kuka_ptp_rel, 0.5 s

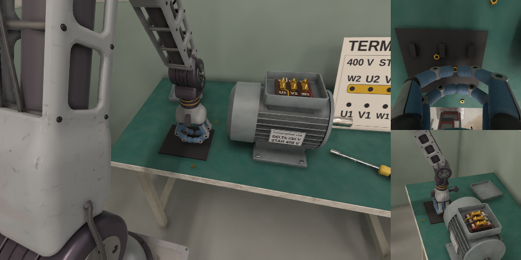R joints 6 28 125 0 27 81, 750 -46 29, 0 0 -100, 6 -100 0, 4, tips 19 -10 130, 18 10 130, -18 6 129, -18 -6 129. Torso joints 305. Base. Camera 275 -215 535, 70 23 -68, 25 -96 -7

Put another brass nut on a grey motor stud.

PTP_REL {A1 -0.07, A2 -2.32, A3 -0.39, A4 -0.03, A5 2.68, A6 -0.89}
GRIP(0.0)
